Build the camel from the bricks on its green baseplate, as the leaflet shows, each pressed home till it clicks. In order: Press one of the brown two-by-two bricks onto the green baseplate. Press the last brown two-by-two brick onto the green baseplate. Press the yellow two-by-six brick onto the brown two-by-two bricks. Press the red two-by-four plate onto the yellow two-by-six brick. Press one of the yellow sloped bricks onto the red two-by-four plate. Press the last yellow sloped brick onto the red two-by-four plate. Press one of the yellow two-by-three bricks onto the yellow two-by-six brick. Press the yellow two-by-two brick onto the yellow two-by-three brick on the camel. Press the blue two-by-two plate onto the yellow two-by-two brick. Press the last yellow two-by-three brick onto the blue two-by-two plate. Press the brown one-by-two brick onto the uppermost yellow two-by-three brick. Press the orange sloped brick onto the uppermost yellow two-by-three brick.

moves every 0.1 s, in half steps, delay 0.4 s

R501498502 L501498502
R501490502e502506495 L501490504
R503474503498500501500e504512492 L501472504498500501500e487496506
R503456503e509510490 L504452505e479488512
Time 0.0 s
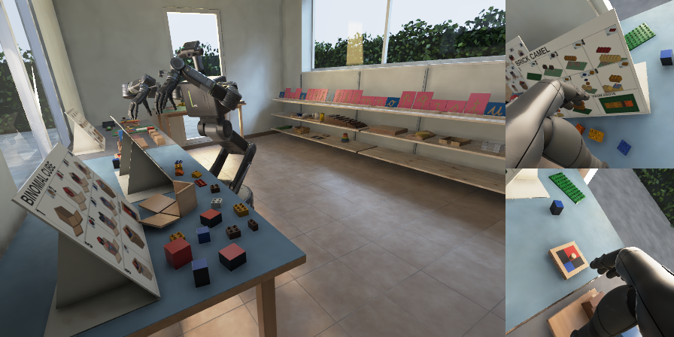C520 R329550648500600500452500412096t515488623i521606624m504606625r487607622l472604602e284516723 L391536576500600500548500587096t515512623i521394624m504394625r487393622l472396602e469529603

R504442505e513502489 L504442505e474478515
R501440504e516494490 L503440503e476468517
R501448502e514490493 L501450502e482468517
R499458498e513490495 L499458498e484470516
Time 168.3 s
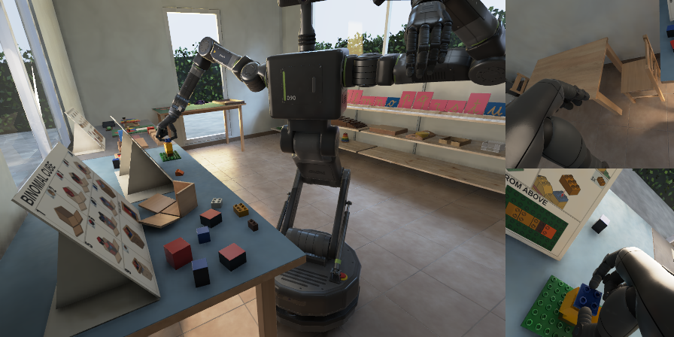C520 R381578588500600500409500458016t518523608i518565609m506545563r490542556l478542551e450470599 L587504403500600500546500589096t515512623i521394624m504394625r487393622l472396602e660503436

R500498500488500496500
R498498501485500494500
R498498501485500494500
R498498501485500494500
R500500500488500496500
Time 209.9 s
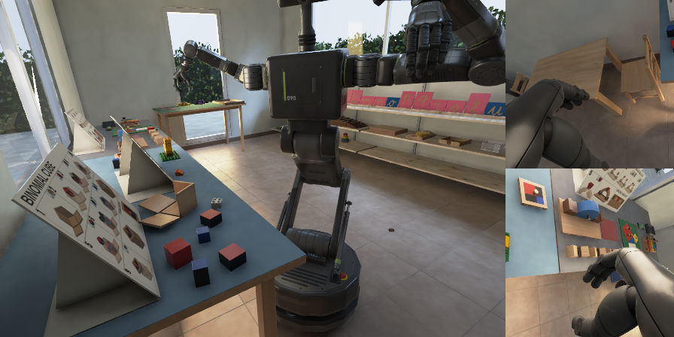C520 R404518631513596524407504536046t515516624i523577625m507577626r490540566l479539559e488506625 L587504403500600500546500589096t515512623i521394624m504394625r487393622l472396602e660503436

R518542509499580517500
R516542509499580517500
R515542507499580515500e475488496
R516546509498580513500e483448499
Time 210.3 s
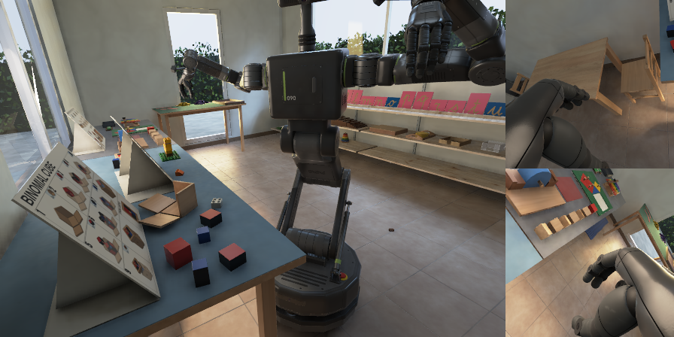C520 R407527633511598518438492578046t515516624i523577625m507577626r490540566l479539559e487511624 L587504403500600500546500589096t515512623i521394624m504394625r487393622l472396602e660503436

R516546509498580513500e483424499
R518546509496582514500e475430494
R517544507496580512500e471446491
R518544509495582510500e468462488
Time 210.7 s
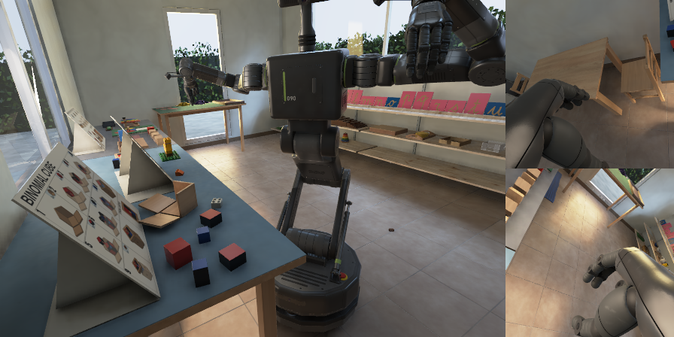C520 R410536635508599512488489599046t515516624i523577625m507577626r490540566l479539559e483508624 L587504403500600500546500589096t515512623i521394624m504394625r487393622l472396602e660503436

R518540511494580508500e468476488
R518538509494576508500e473480488
R515536507494570506500e475476488
R513530506496558506500e477476489
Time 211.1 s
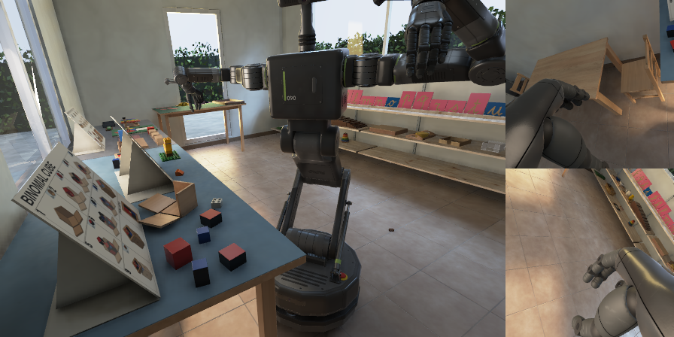C520 R414545637504600506542492590046t515516624i523577625m507577626r490540566l479539559e477497622 L587504403500600500546500589096t515512623i521394624m504394625r487393622l472396602e660503436

R510522503495544504500e480480490
R506512500496526501500e489488493
R502502499
R499498498500502500500
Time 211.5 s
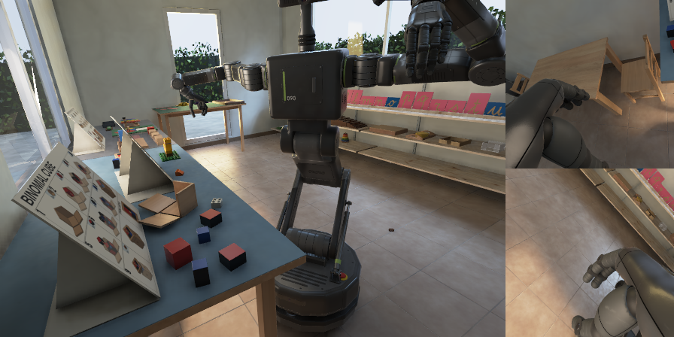C520 R417553639501600501581498559046t515516624i523577625m507577626r490540566l479539559e472493620 L587504403500600500546500589096t515512623i521394624m504394625r487393622l472396602e660503436

R499496498
hold
R500498494500496500500
R499500479500486500500e504482499
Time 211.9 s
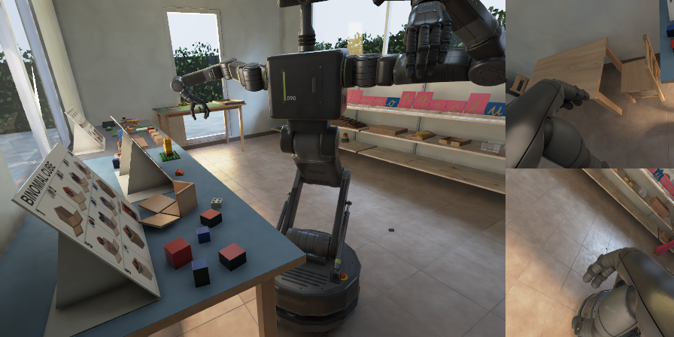C520 R418556639500600499589500545046t515516624i523577625m507577626r490540566l479539559e470492619 L587504403500600500546500589096t515512623i521394624m504394625r487393622l472396602e660503436

R495504460500472500500e504464494
R493506437501456502500e502446489
R491506418501442502500e498436482
R490508404500432500500e496444482
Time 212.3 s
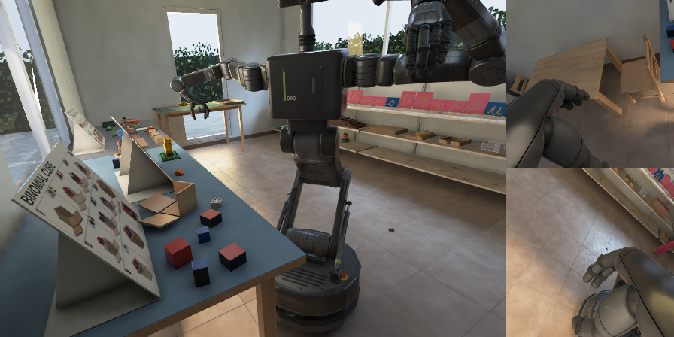C520 R417556638500600499588500548046t515516624i523577625m507577626r490540566l479539559e470491619 L587504403500600500546500589096t515512623i521394624m504394625r487393622l472396602e660503436

R488510396500426500500
R488510392500424500500
R490510391500422500500
R492510391500422500500
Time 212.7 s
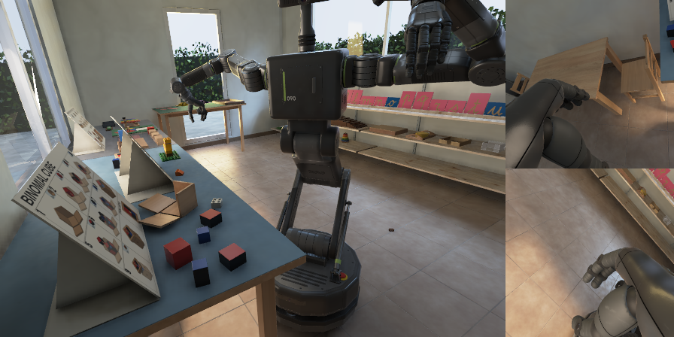C520 R416558624500600500565500576046t515516624i523577625m507577626r490540566l479539559e470480616 L587504403500600500546500589096t515512623i521394624m504394625r487393622l472396602e660503436

R491512393500424500500e485500493
R488514392500424500500e478506493
R486514391498422501500e475508489
R488512392498422501500e474504486
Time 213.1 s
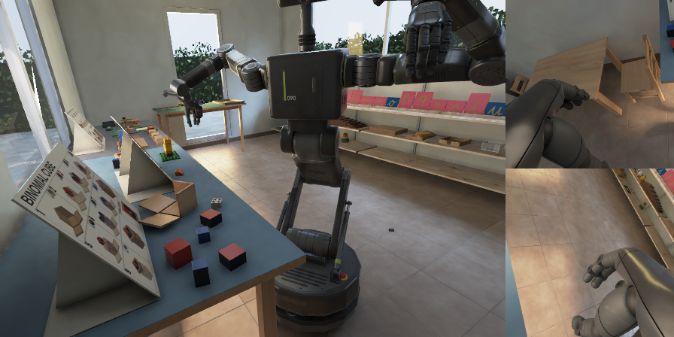C520 R413560603500600500519500598046t515516624i523577625m507577626r490540566l479539559e468476614 L587504403500600500546500589096t515512623i521394624m504394625r487393622l472396602e660503436

R491510393500424500500e472506486
R491510393500424500500e470510485
R488512392500422500500
R487512394500424500500
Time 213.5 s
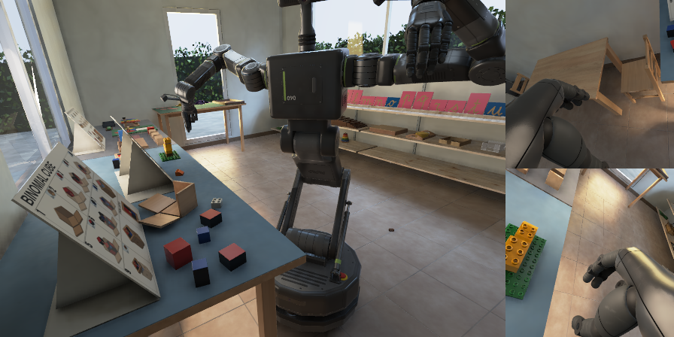C520 R411563582500600500467500594046t515516624i523577625m507577626r490540566l479539559e463477611 L587504403500600500546500589096t515512623i521394624m504394625r487393622l472396602e660503436

R488512392498422501500
R488514392498422501500
R490514396498424501500
R490514402500430500500
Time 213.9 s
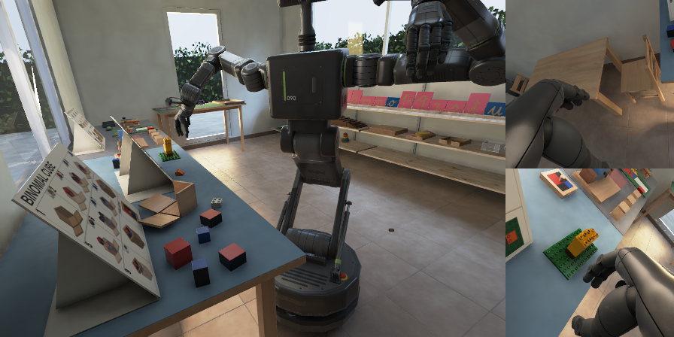C520 R408565561500600501424500565046t515516624i523577625m507577626r490540566l479539559e456479608 L587504403500600500546500589096t515512623i521394624m504394625r487393622l472396602e660503436

R491512417500440500500
R492510433500452500500
R492506452498466501500
R495502474
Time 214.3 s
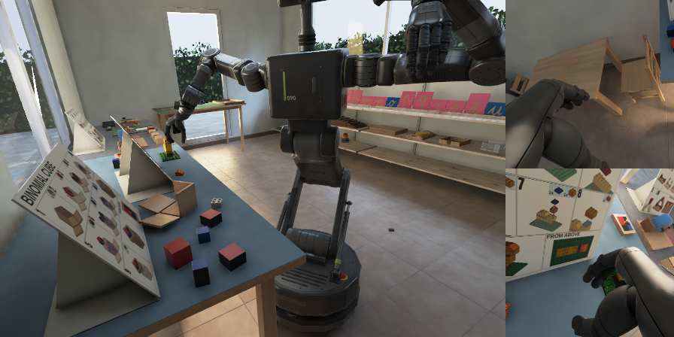C520 R406568541500600500402500520046t515516624i523577625m507577626r490540566l479539559e449482604 L587504403500600500546500589096t515512623i521394624m504394625r487393622l472396602e660503436

hold
R500498500500500500500
R500498500
hold
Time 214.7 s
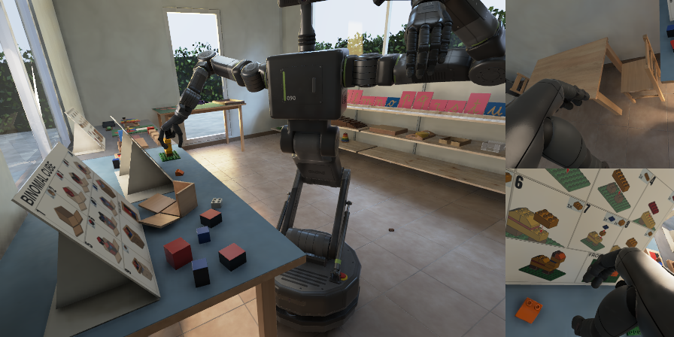C520 R405570531500600500400500495046t515516624i523577625m507577626r490540566l479539559e446484601 L587504403500600500546500589096t515512623i521394624m504394625r487393622l472396602e660503436

hold
B499501503
B496502510
B492505519
B487507528
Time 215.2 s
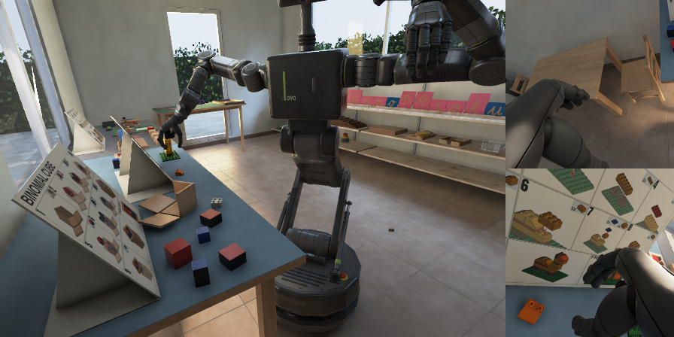C520 R405570531500600500400500494046t515516624i523577625m507577626r490540566l479539559e446484601 L587504403500600500546500589096t515512623i521394624m504394625r487393622l472396602e660503436

B483510537
B479511546
B476513554
B473515561
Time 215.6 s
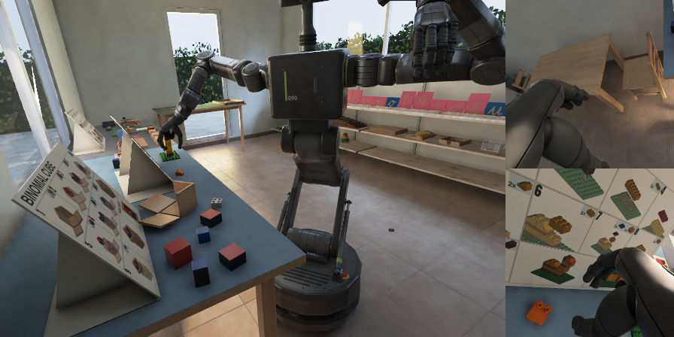C520 R407570526500600500401500490046t515516624i523577625m507577626r490540566l479539559e445484597 L595504406501600500542500591096t515512623i521394624m504394625r487393622l472396602e667503443

B470516567
B468517573
B465518578
B463519582
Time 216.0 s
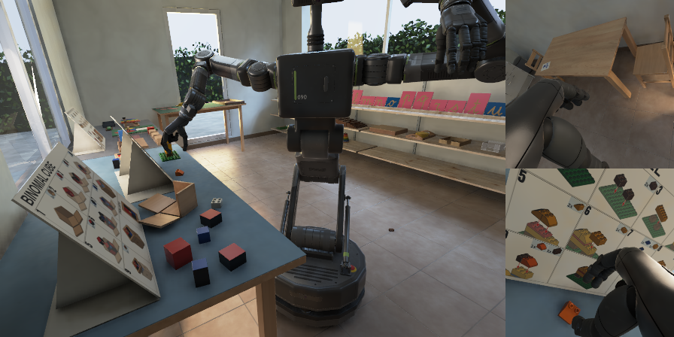C520 R418570510500600500403500475046t515516624i523577625m507577626r490540566l479539559e444484587 L622504420500600500528500596096t515512623i521394624m504394625r487393622l472396602e687503467

B462519584
B462520586
B461520587
B461520587
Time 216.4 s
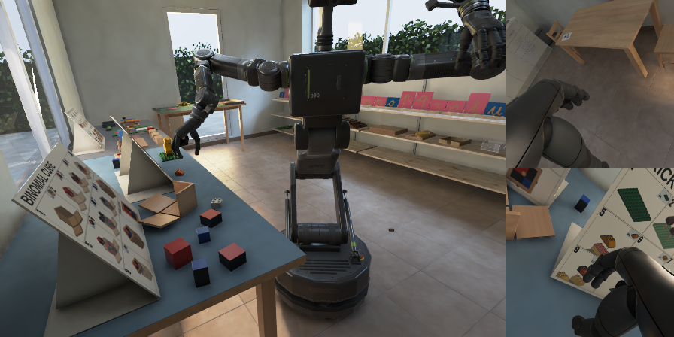C520 R437570490500600500411500455046t515516624i523577625m507577626r490540566l479539559e446484571 L656505446500600500507500600096t515512623i521394624m504394625r487393622l472396602e709503507

B461519586
B462519583
B464519579
B467518575
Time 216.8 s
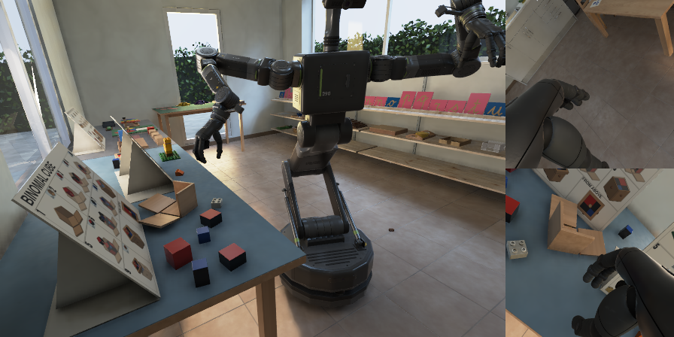C520 R463570474500600500425500434046t515516624i523577625m507577626r490540566l479539559e452484554 L686505485500600500482500598096t515512623i521394624m504394625r487393622l472396602e723503556

B470516569
B472515563
B475513556
B478512549
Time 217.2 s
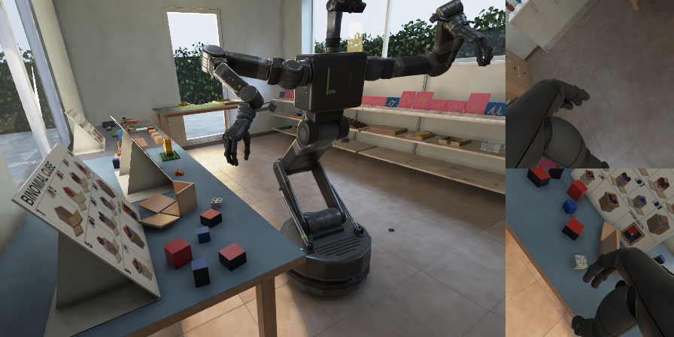C520 R491570465500600500442500419046t515516624i523577625m507577626r490540566l479539559e462484540 L705504527500600500460500592096t515512623i521394624m504394625r487393622l472396602e724503604

B482510541
B486508532
B490506522
B494504513
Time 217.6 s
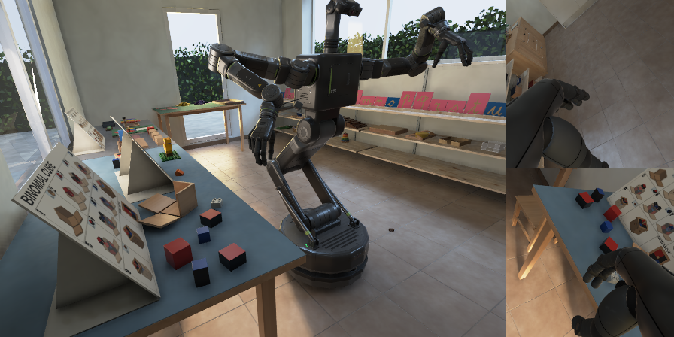C520 R511570462500600500456500410046t515516624i523577625m507577626r490540566l479539559e470484532 L712504558500600500445500584096t515512623i521394624m504394625r487393622l472396602e718503638

B498501506
B501501505
B502503510
B503505517
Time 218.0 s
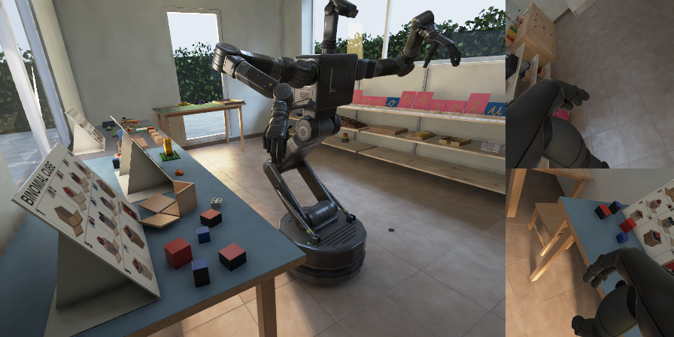C520 R520570462500600500462500407046t515516624i523577625m507577626r490540566l479539559e474484529 L714504572500600500440500580096t515512623i521394624m504394625r487393622l472396602e715503652

B505507524
B506510530
B506512536
B507513542
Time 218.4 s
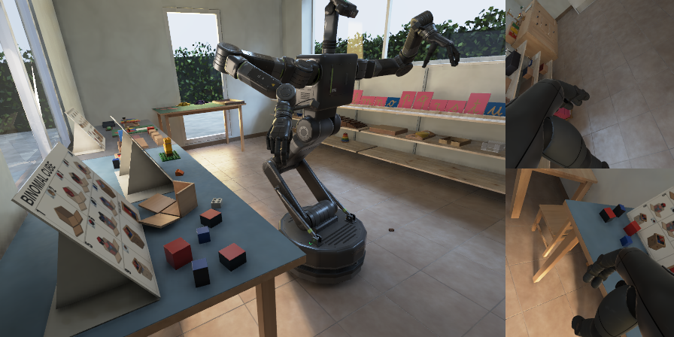C520 R525570460500600500465500406046t515516624i523577625m507577626r490540566l479539559e477484526 L715504575501600500438500578096t515512623i521394624m504394625r487393622l472396602e714503656

B509515549
B509516554
B510518559
B511520564
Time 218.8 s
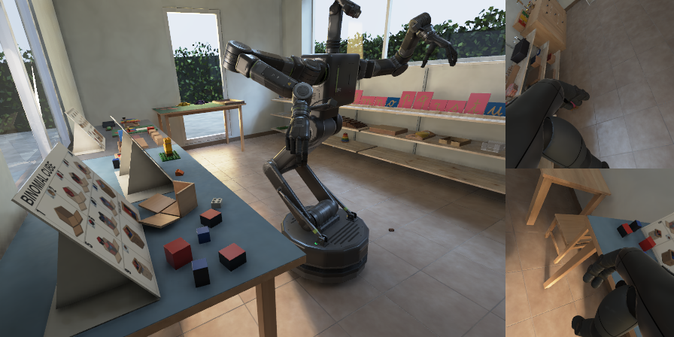C520 R543570456500600500474500403046t515516624i523577625m507577626r490540566l479539559e489484516 L722504589500600500430500572096t515512623i521394624m504394625r487393622l472396602e712503669

B512522569
B512523573
B512524577
B513525580
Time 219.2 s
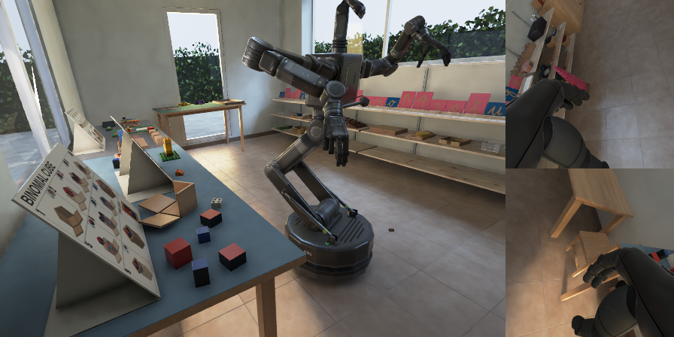C520 R575570451500600500490500400046t515516624i523577625m507577626r490540566l479539559e512484502 L729504612501600500419500559096t515512623i521394624m504394625r487393622l472396602e707503689

B513526582
B514527585
B514527587
B514527589
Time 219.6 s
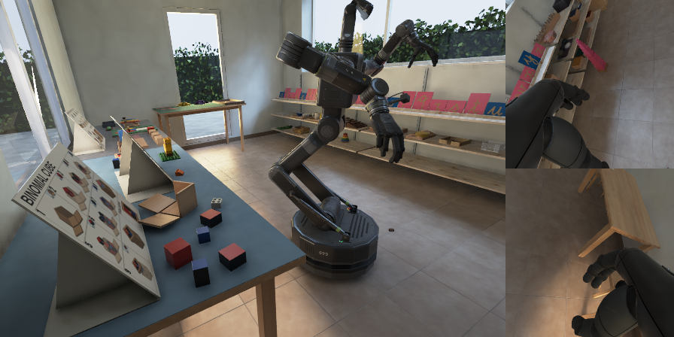C520 R617570454500600500512500401046t515516624i523577625m507577626r490540566l479539559e544484490 L733504644500600500409500540096t515512623i521394624m504394625r487393622l472396602e694503715

B514528591
B514529591
B514529590
B514528590
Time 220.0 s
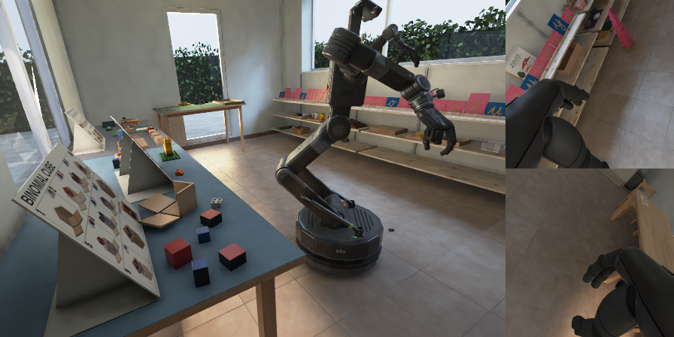C520 R663570468500600500536500407046t515516624i523577625m507577626r490540566l479539559e584484485 L729504681500600500401500517096t515512623i521394624m504394625r487393622l472396602e674503740

B515528590
B514527587
B514527586
B514527585
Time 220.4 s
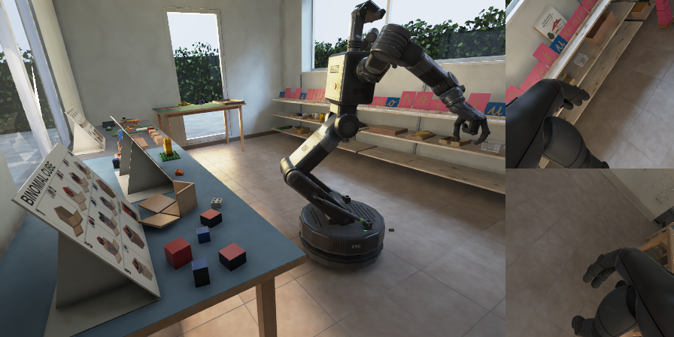C520 R706570494500600500559500419046t515516624i523577625m507577626r490540566l479539559e625484490 L714504717500600500400500491096t515512623i521394624m504394625r487393622l472396602e646503760

B513526581
B513525578
B512523574
B512522571
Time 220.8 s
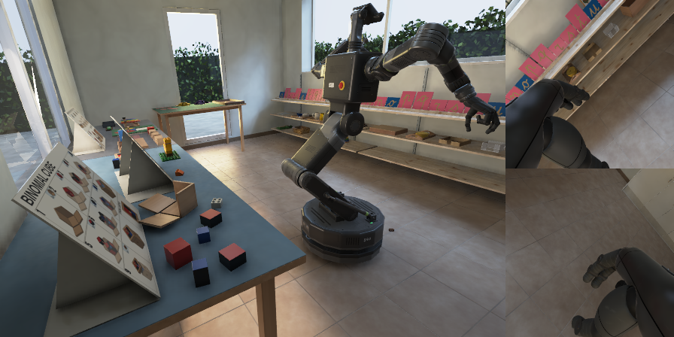C520 R739570529500600500577500436046t515516624i523577625m507577626r490540566l479539559e662484505 L693504747500600500406500467096t515512623i521394624m504394625r487393622l472396602e616503772

B511520566
B510519562
B509518557
B508516551
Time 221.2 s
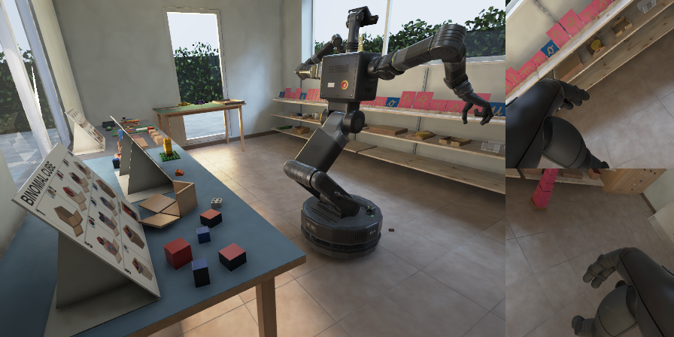C520 R760570565500600500589500454046t515516624i523577625m507577626r490540566l479539559e690484525 L668504768500600500415500447096t515512623i521394624m504394625r487393622l472396602e588503776

B508514545
B507512540
B506510534
B505508528
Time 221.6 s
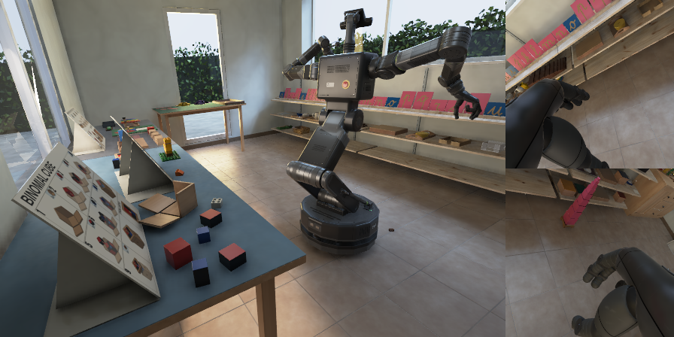C520 R771570595500600500595500469046t515516624i523577625m507577626r490540566l479539559e708484544 L647504780500600500425500434096t515512623i521394624m504394625r487393622l472396602e566503775

B504506521
B503505514
B501503507
hold
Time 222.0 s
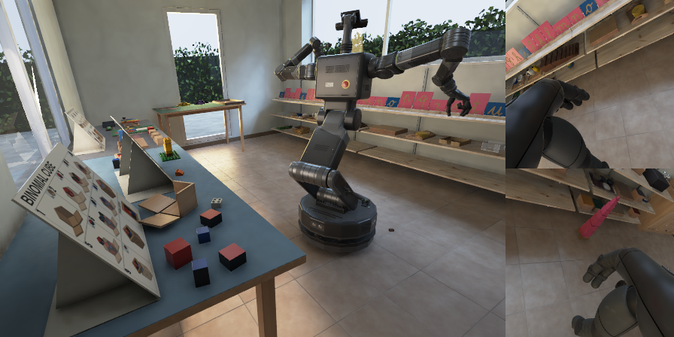C520 R775570614500600500598500479046t515516624i523577625m507577626r490540566l479539559e718484557 L633504786500600500432500427096t515512623i521394624m504394625r487393622l472396602e554503772

hold
hold
hold
hold
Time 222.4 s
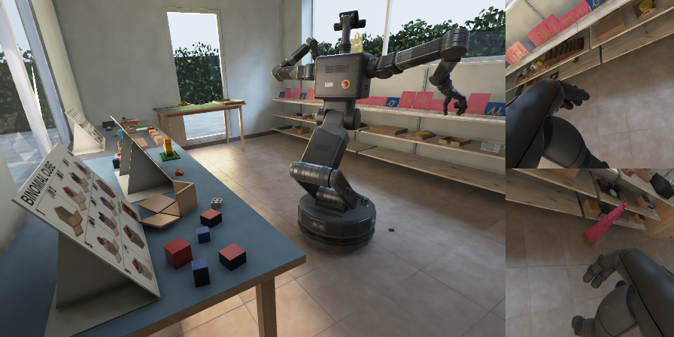C520 R776570620500600500598500482046t515516624i523577625m507577626r490540566l479539559e720484561 L629505787500600500434500425096t515512623i521394624m504394625r487393622l472396602e550503771

hold
R494520506
R487546513
R481576519500498500500
R479594524
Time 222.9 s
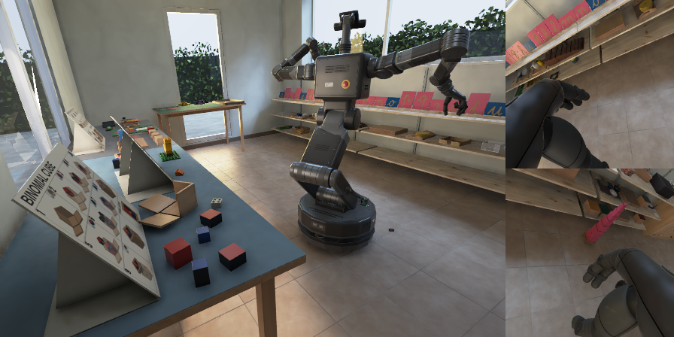C520 R776570619500600500598500482046t515516624i523577625m507577626r490540566l479539559e720484561 L629504787500600500434500425096t515512623i521394624m504394625r487393622l472396602e550503771

R474612528500498500500
R470624531500498500500
R467628534500496500500
R465628535
